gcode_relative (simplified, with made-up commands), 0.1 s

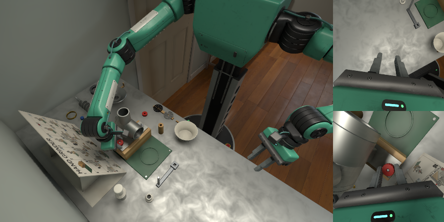R 684 -141 105, -33 2 -94, 69 69 -23, 31. L 484 357 263, 40 -23 -89, -62 -78 -8, 33. Base. Camera 891 289 864, -50 -39 -77, -63 77 2

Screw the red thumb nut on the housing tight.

T1 G91 G1 X0.1 Y-0.4 Z-0.2 A-3.7 B-0.1 C-10.5 S21.2
